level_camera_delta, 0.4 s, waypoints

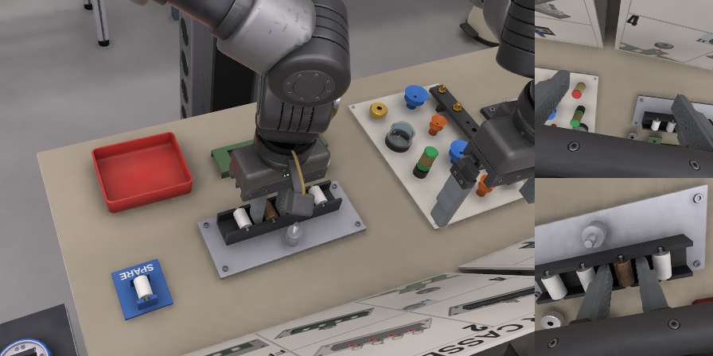R 74 599 413, 0 100 0, -91 0 -41, 27. L 298 457 344, 0 100 0, -94 0 -33, 110. Camera 635, 9 79 61, 99 -12 0

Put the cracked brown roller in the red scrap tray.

R500501500500500500493 L500500500
